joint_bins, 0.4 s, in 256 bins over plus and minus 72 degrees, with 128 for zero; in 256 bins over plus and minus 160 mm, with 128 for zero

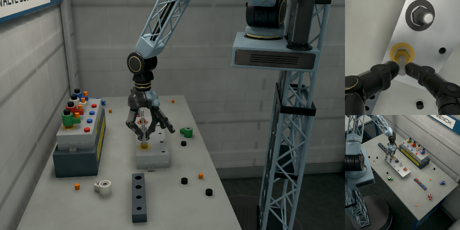R joints -71 58 -36 117 73 32 120, 480 363 128, 0 0 -100, -77 -64 0, 6, tips 0 -17 175, 30 95 176, 0 13 178, -30 107 171. Torso joints 768. Base. Camera 123 1445 684, 20 -90 -39, -97 -23 1

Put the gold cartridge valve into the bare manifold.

126 129 125 128 130 131 145 14 128 112 135 128 128 128 128 153 140 128 128 128 127 128 128 128
